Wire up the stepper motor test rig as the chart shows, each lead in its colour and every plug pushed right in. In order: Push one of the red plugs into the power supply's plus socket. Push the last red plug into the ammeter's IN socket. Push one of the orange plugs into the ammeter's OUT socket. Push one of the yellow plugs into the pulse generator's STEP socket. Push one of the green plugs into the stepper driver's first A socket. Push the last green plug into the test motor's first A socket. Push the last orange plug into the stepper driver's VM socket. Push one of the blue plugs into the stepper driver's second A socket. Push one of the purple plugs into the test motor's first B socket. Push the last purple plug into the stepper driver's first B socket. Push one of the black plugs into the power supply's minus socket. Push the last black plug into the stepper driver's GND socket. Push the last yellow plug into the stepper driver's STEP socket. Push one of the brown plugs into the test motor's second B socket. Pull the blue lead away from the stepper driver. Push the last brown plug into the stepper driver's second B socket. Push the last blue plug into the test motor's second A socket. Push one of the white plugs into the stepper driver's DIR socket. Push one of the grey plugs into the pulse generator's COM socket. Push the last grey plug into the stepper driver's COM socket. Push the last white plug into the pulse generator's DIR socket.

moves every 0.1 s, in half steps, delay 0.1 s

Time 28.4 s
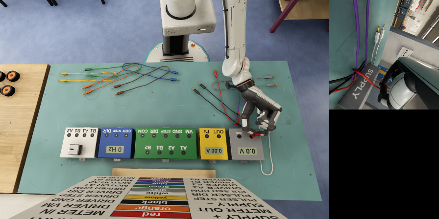C571 R584673277480528406598503480000t525552655i526576657m510564589r486561579l468560572e538570406

R498502502
R498502502
R498502502
R498502502
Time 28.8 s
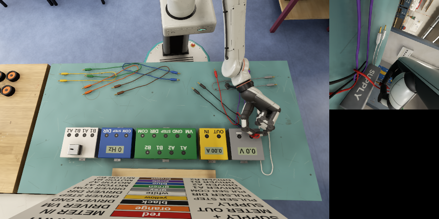C571 R584674277480528406598503480000t525552655i526576657m510564589r486561579l468560572e538571405

R497504504
hold
R499504504
R499504504
